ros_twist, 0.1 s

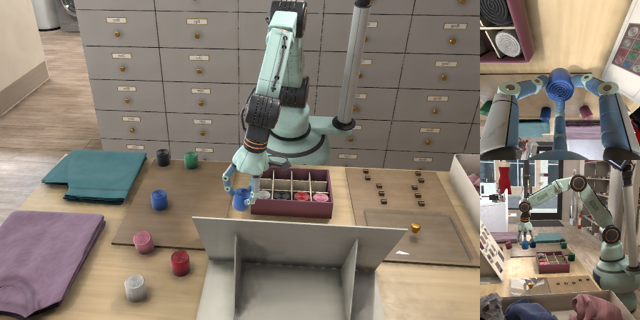R 492 -115 123, 0 -19 -98, 87 -49 9, 42, tips 0 -29 146, 25 14 146, -25 15 146. Base. Camera 1454 -8 822, -85 -10 -52, -11 99 -1

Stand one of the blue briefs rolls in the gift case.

twist: {linear: {x: -0.124, y: 0.171, z: 0.026}, angular: {x: 0.20, y: 0.04, z: 0.02}}
gripper: {position: 0.027}
thumb: {thumb_x: 0.000, thumb_y: 0.000, thumb_z: 0.000}
index: {index_x: 0.000, index_y: 0.000, index_z: 0.000}
middle: {middle_x: 0.000, middle_y: 0.000, middle_z: 0.000}
cmd_vel: {linear: {x: 0.000, y: 0.000}, angular: {z: 0.00}}
